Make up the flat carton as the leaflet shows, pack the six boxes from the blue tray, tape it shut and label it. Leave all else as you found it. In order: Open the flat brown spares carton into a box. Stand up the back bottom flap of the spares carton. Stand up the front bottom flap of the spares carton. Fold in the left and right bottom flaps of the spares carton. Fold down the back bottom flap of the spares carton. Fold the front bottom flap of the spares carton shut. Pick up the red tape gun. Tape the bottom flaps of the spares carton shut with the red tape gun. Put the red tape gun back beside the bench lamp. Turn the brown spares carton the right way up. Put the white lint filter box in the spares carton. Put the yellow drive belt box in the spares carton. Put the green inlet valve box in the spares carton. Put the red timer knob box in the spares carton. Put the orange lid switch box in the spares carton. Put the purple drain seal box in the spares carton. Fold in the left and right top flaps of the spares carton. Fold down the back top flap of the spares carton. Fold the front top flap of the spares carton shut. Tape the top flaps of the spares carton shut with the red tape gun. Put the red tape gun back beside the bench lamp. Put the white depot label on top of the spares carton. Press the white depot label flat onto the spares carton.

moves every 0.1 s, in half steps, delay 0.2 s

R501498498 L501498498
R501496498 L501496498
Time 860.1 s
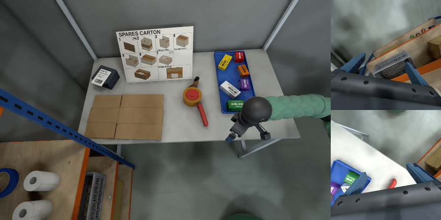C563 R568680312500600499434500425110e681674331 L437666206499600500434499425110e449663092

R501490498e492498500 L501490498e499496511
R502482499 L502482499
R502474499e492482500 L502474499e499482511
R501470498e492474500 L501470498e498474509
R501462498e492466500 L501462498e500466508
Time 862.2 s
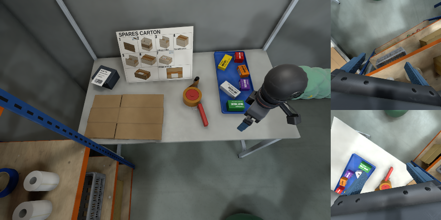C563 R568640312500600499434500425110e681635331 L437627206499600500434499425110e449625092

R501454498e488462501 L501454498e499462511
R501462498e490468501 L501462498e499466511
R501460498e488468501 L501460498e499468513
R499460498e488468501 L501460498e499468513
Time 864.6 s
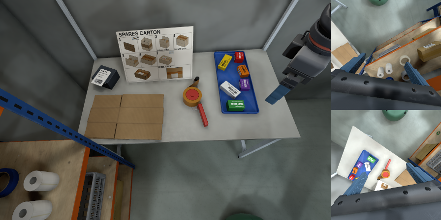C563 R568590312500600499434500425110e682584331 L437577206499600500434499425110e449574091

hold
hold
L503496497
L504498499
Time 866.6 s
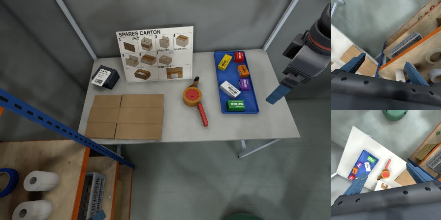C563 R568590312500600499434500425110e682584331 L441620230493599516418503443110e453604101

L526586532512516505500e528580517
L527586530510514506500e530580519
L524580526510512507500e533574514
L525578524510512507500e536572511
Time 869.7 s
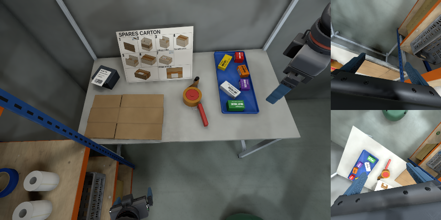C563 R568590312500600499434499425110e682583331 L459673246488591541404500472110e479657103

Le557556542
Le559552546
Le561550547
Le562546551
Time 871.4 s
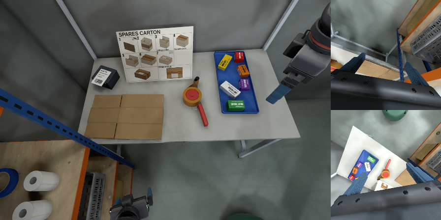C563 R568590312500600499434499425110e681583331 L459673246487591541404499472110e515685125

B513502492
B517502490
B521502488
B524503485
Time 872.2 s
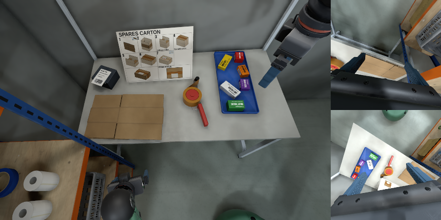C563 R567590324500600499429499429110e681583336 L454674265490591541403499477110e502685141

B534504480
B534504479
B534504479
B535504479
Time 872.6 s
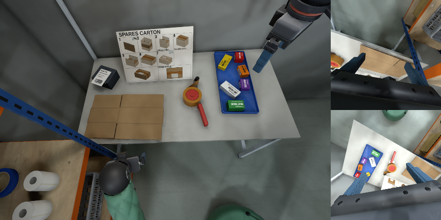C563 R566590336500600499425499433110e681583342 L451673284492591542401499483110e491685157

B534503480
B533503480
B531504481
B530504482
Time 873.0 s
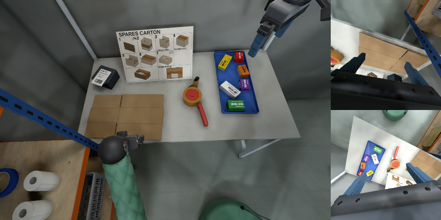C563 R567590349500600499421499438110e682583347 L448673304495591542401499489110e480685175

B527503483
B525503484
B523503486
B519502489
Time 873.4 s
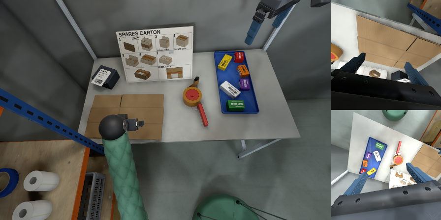C563 R568590360500600499418499443110e683583352 L447674322497591542400499495110e472685191

B516502490
B513502492
B508501495
B504500497
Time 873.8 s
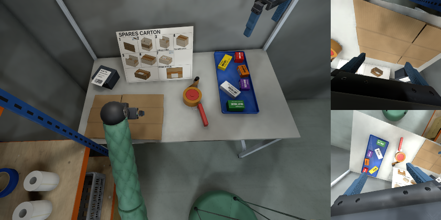C563 R569590367500600499416499446110e683583355 L447673334499591542400499499110e467685202

hold
hold
hold
hold
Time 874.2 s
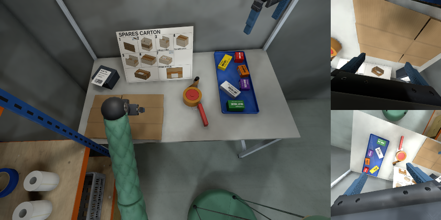C563 R570590369500600499415499447110e684583356 L447673337499591543400499500110e465685205

R498498499 L488508503498500501500
L478518510494500500500
L466530518489500499500
L459538524487500499500
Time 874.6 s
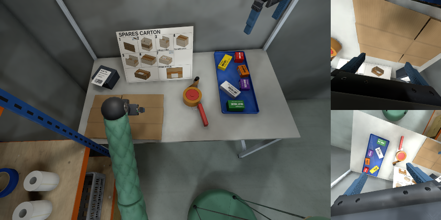C563 R570590369500600499415499447110e684583356 L446674338499591542400499500110e465685205

L454542528488502501500
L454542529488502501500
L454542529485500500500
L454544528485500500500
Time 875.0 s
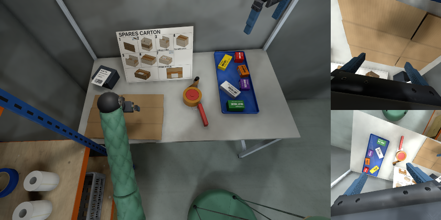C563 R570590369500600499415499447110e684583356 L438683343500594534400500500110e462681211

L459546524488500501500
L466548518492500500500
L476550511496500501500
L481548507
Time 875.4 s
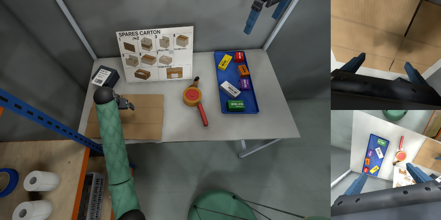C563 R570590369500600499415499447110e684583356 L428693350500597523400500501110e458675219

L490538503500500500500
L496522501
hold
L499500498
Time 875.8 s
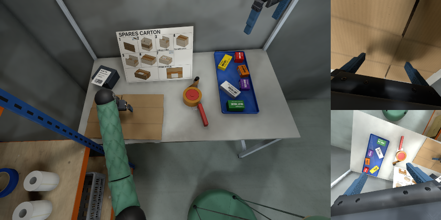C563 R570590369500600499415499447110e684583356 L424704352500598521400500501110e458675221

hold
hold
L499504498
L499510498
L499514496
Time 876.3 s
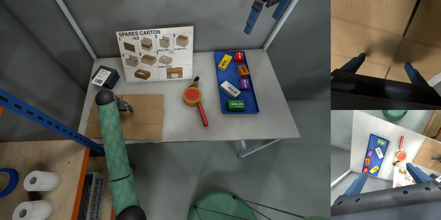C563 R570590369500600499415499447110e684583356 L423706352500598521400500501110e458675221

L499512496
L499512496
L498514499
L498516499
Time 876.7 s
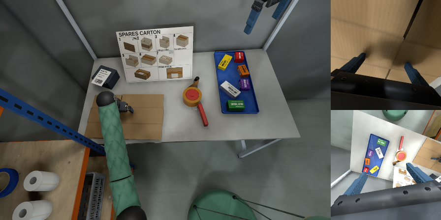C563 R570590369500600499415499447110e684583356 L423708352500598521400500501110e459675220

hold
hold
L499510498
L499506498
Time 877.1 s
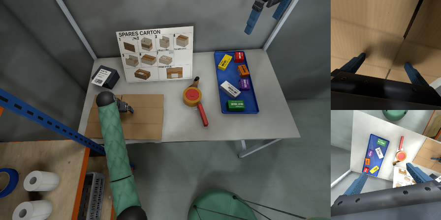C563 R570590369500600499415499447110e683583356 L423708352501598521400500501110e459675221

L505506496
L512506492501502502500
L521504488501504502500
L527504484501506502500
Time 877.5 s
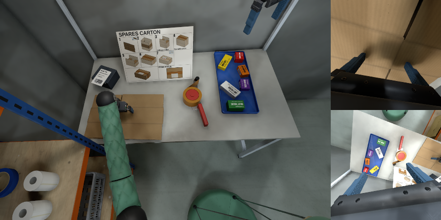C563 R569590369500600499415499447110e683583356 L424708352500598521400500501110e459675221

L529504484501508502500
L527504484501506502500
L528504482501506502500
L526504482501506502500
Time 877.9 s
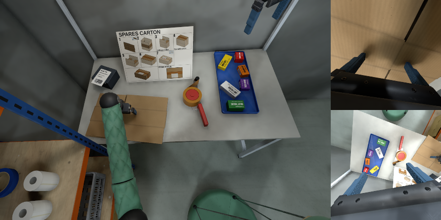C563 R570590369500600499415499447110e684583356 L430708349501598522400500506110e460678217

L527504484499508502500
L529506484498508501500
L529504484500506500500
L529504486501506502500
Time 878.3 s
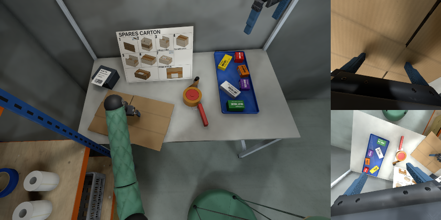C563 R570590369500600499415499447110e684583356 L435708347502598521401500510110e461679215

L529504486501506502500
L527506486498506501500
L527506486498506501500
L529504486501508502500
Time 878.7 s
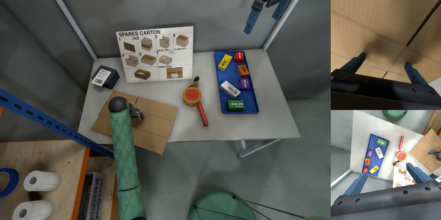C563 R570590369500600499415499447110e684583356 L441708344503598522401500514110e462681212

L525504487
L521504488501504502500
L516504491500504500500
L510506493
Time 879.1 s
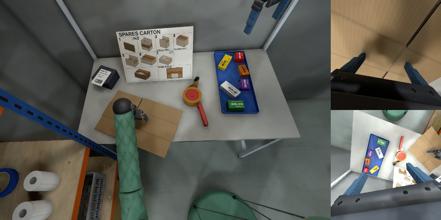C563 R570590369500600499415499447110e684583356 L446708342504598521402500518110e464683209

hold
hold
L503504495
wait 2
L503506495500502500500
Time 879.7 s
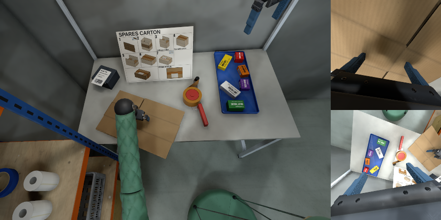C563 R570590369500600499415499447110e684583356 L448708342504598521402500520110e464683209

L505508495499500498500
L506508492499498496500
L511508489499496498500
L516508483499492498500
L521508480499490496500
L523508479499490496500
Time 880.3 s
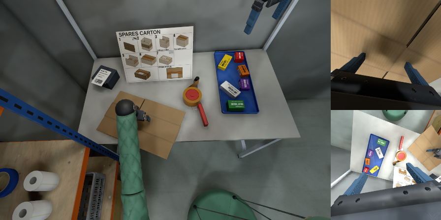C563 R570590369500600499415499447110e684583356 L449708341504598522402500518110e465684208

L525508478499488498500e529514498
L524508481499488498500
L524508481499488496500
L519508480499488496500
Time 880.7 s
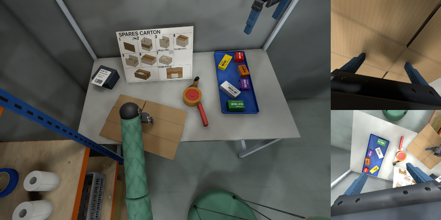C563 R570590369500600499415499447110e684583356 L454708337503597522400500510110e469687204

L516508477497488497500
L512508476497488497500
L510508476499488496500
L509508479499490498500
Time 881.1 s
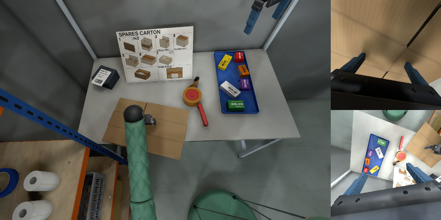C563 R570590369500600499415499447110e684583356 L457708334501598522400500501110e472690202

L507506481499492498500
L506508484499492496500
L504508486
L504508491
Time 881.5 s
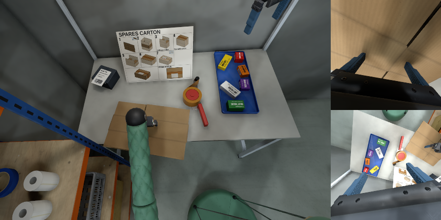C563 R570590369500600499415499447110e684583356 L459708330499597522400500495110e475691199

hold
hold
L502508493499496496500
L502508491
L499508488499494498500
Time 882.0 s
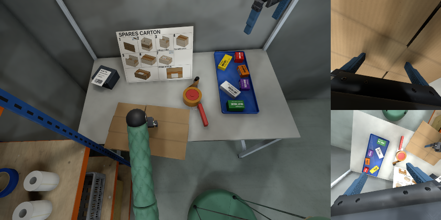C563 R570590369500600499415499447110e683583356 L459708330499597522400500493110e476692198

L498508486499490496500
L498508484499490496500
L498508486499492498500
L498508486499490498500
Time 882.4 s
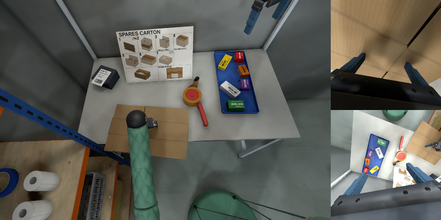C563 R570590369500600499415499447110e684583356 L459708328498597522401501488110e477693197

L498508484499490496500
L498508486499492496500
L499508488499494498500
L499508490499494496500
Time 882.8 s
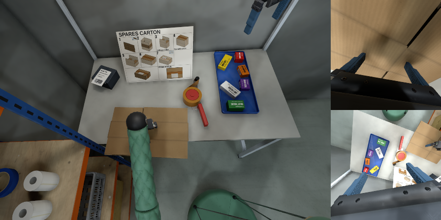C563 R570590369500600499415499447110e683583356 L458708326497597522402501482110e478694195

L499508490
hold
L500508494
hold
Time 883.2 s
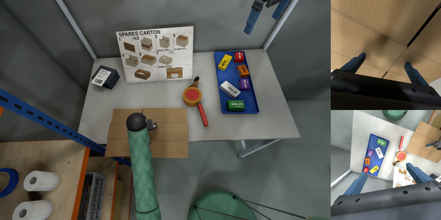C563 R570590369500600499415499447110e683583356 L458708325496597522402501480110e479694194

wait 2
R496500495
R490504493499502502500
R482508488495502505500
R477512484494502508500
R472516481494504510500e494512502
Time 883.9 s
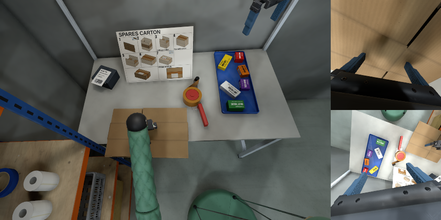C563 R568591368499600498415498447110e683584356 L458708325496597522402501480110e478694194

R467518478493504512500
R461522473490506515500
R453526467488508516500e488520501
R449528465486508516500
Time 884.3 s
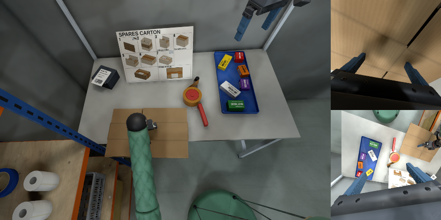C563 R562595365490599493414488450110e682586356 L458708325496597522402501480110e478694194

R445528459483510519500e488524501
R441530454481512520500
R438528451477514523500e489530499
R437526447474514524500
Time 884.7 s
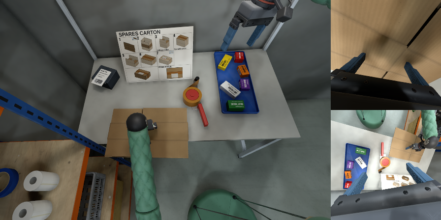C563 R551602357477596482413471459110e681590356 L458708325496597522402501480110e479694194

R434524442471516523500e489534499
R433522438467518522500e487534497
R431516438463520523500e488538495
R430512436461524523500e488542495
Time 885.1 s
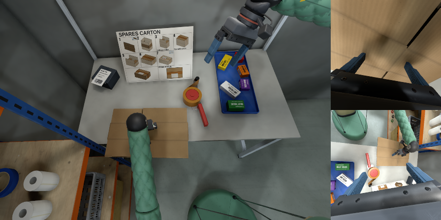C563 R537608345459585467416451477110e678597356 L458708325496597522402501480110e478694194

R435510437458524522500e488546493
R435506437454526521500e487548491
R436500441450528520500e489548489
R439496444445528519500e489552489
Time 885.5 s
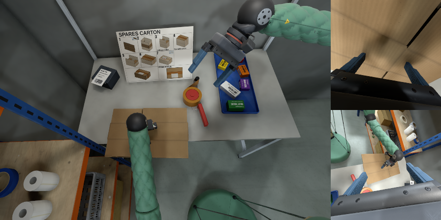C563 R522611332440565453424436509110e676605355 L458708325496598522402501480110e478694194

R443492452443528518500e488552487
R447490459440530515500
R450490464437530513500e489554482
R455492473437530511500
